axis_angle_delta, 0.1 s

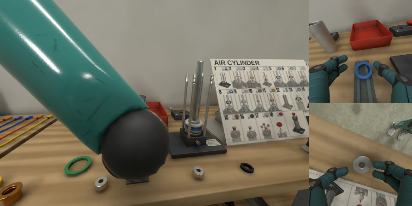R 413 -520 24, 0 0 -100, -40 92 0, 49, tips 0 -34 131, 12 33 132, -12 33 132. L 520 -10 49, 88 1 -47, -9 -98 -19, 60, tips 0 39 145, 12 -38 146, -12 -38 146. Base. Head -9 17. Camera 200 -14 239, 94 -14 -30, -15 -99 0

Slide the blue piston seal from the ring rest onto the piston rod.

right position: 0.0 0.0 0.0; gripper: 5.0; thumb: 0.0 0.0 0.0; index: 0.0 0.0 0.0; middle: 0.0 0.0 0.0
left position: 0.1 -0.1 -0.6; gripper: 6.0; thumb: 0.0 0.0 0.0; index: 0.0 0.0 0.0; middle: 0.0 0.0 0.0
base: 0.0 0.0 0.0
head: -0.1 0.0
